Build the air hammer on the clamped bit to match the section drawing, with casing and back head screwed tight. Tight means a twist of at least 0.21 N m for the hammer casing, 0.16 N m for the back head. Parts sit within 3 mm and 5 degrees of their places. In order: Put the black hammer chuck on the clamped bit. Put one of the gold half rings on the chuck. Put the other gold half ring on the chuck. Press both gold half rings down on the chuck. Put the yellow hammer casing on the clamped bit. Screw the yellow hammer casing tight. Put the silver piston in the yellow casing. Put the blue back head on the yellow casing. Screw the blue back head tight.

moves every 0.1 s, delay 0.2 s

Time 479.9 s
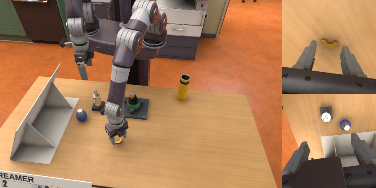C545 R437655442500600500496500400094e432544486 L474718386500600500580500561054e490604422

L500507500
hold
L500500501
hold
hold
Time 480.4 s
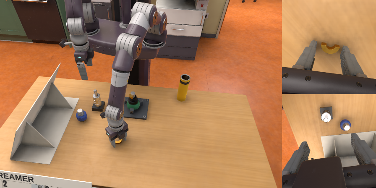C545 R437655442500600500496500400094e432544486 L474722386500600500580500561054e490607422

L501500502
L500501502
L500501502
L500501502
L500500502500500501460
L500500502500499501460
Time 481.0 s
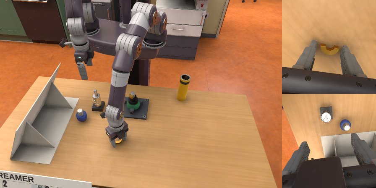C545 R437655442500600500496500400094e432544486 L474723386500600500580500560054e490607422

L500499501500499500460
L500499501500500500490
L500499500500500500490
L500499501500500500490
L500499501
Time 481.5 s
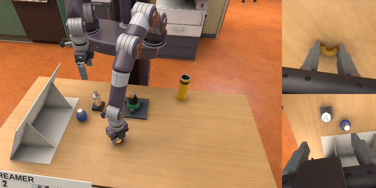C545 R437655442500600500496500400094e432544486 L474723386500600500579500561038e490607422

hold
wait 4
L500493501
L500486502
L501478503
L502473505501498500500
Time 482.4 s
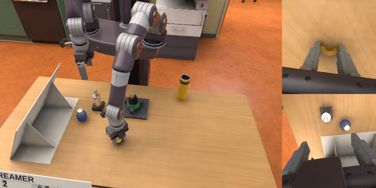C545 R437655442500600500496500400094e432544486 L474720386500600499579501561038e490605422

L504470511501492500500
L508470518500486500500
L511473523500484499500
L513476526501483499500
L515478527501483500500
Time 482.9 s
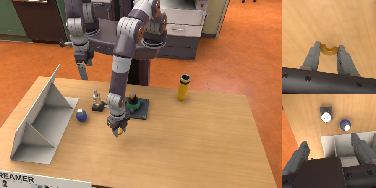C545 R437655442500600500496500400094e432544485 L477706393500600499568501573038e492589427

L515479528501483500500
L515480528501483500500
L515481528501483499500
L515480528501483499500
L515480528501483500500
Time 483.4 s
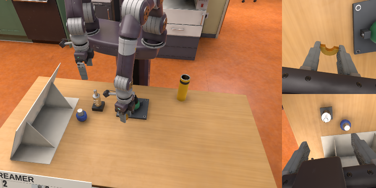C545 R437655442500600500496500400094e432544485 L485695407500600499543501590038e497576436

L514480530501483500500
L513482531501483499500e510481525
L512486534500483499500e509485526
Re500501500 L511491537500483500500e507487522
L509494538501485500500
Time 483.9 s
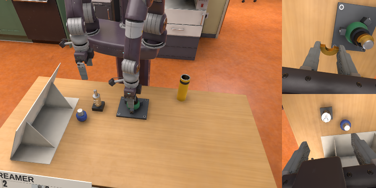C545 R437656442500600500496500400094e432545486 L492686422500600499513501599038e502565448

L508498537501487500500
L507506534
L506514529
L504520519
L502522509
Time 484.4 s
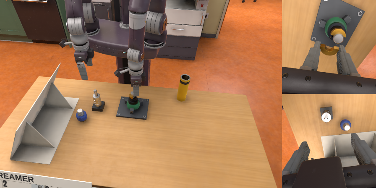C545 R437655442500600500496500400094e432545486 L496688440500600500496500600038e503563455

L500518503500499500500
L500513502
L500506502500500500500
hold
hold
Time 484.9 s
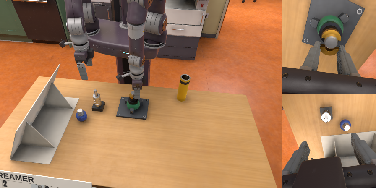C545 R437655442500600500496500400094e432545486 L497697443500600500495500600038e500570450

hold
L500500500
Le498500494
L500501499e496501492
Le496501490
L500501500
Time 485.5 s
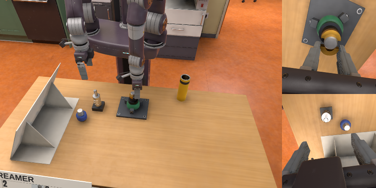C545 R437655442500600500496500400094e432544486 L497697442500600500495500600038e500570449

Re500500501 L499501500e497501493
Re500500502 L499501500e496501492
Re500501501 L500501501e496501493
Re500502500 Le497501495
hold
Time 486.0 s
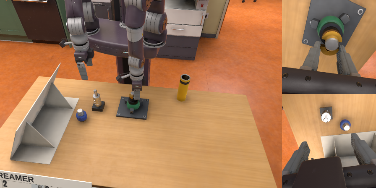C545 R437655442500600500496500400094e432544486 L496698442500600500495500600038e498571445

hold
hold
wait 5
L499499501
L498499501
hold
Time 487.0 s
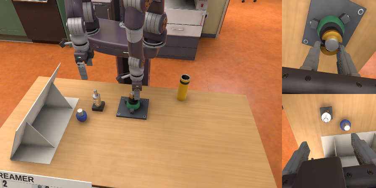C545 R437655442500600500496500400094e432544486 L496698442500600500495500600038e498571445

L498499500e498500498
L498499500e497500498
L498499500e498500499
Le499500500
L499499501
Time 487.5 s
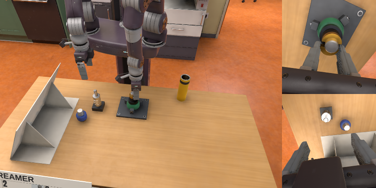C545 R437655442500600500496500400094e432544485 L495698442500600500495500600038e497571444

hold
hold
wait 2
L499500502
hold
L499499502
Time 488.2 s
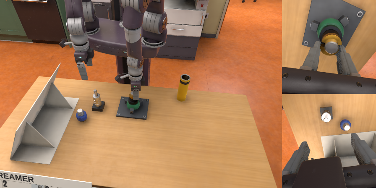C545 R437655442500600500496500400094e432544485 L495698442500600500495500600038e496571444

hold
hold
L500499501500500500531
hold
hold
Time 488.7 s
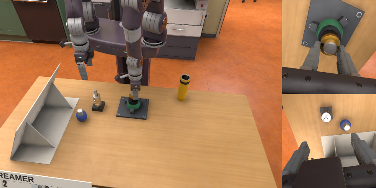C545 R437655442500600500496500400094e432544485 L494698442500600500495500600040e496571445

L500500500
hold
L498499501
L495499501
L493499501499503500500
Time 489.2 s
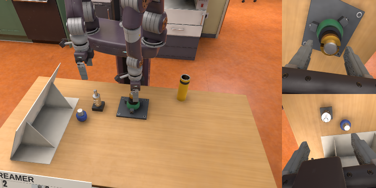C545 R437655442500600500496500400094e432544485 L494698442500600500495500600069e496571445

L493500501500507500500
Re500500501 L494500500500512500500e493500497
Re500500502 L495500500500517500500e492500494
L496500500500525500500
L498499500500533500500
